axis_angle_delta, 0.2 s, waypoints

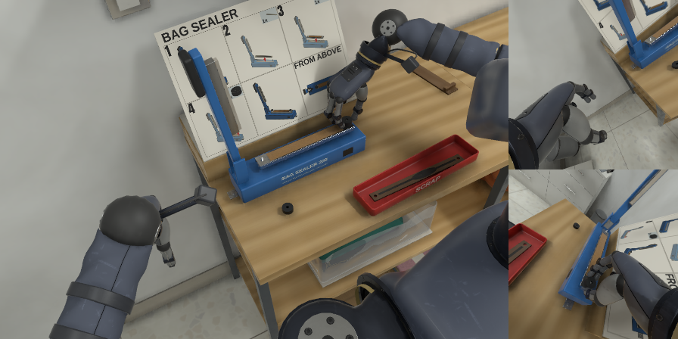R 582 -128 90, 0 0 -100, 2 100 0, 22, tips 16 29 124, 23 66 125, 6 66 125, -10 41 66, -21 39 60. L 399 357 183, 0 0 -100, -100 0 0, 70, tips 15 -5 124, 24 -89 125, 7 -89 125, -10 -40 66, -21 -39 60. Base. Camera -74 310 810, 64 -19 -74, -41 -90 -12

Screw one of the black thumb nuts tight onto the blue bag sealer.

right position: -0.1 0.0 0.0; rotation: -0.01 -0.01 -1.00 20.3; gripper: 0.5; thumb: 0.0 0.6 -0.2; index: 0.0 -0.2 -0.1; middle: 0.0 -0.3 -0.1; ring: 0.0 0.0 -0.3; little: 0.0 0.0 -0.3
left position: 0.0 -0.1 0.1; gripper: 7.0; thumb: 0.0 0.0 0.0; index: 0.0 0.1 0.0; middle: 0.0 0.1 0.0; ring: 0.0 0.0 0.0; little: 0.0 0.0 -0.1
base: 0.0 0.0 0.0
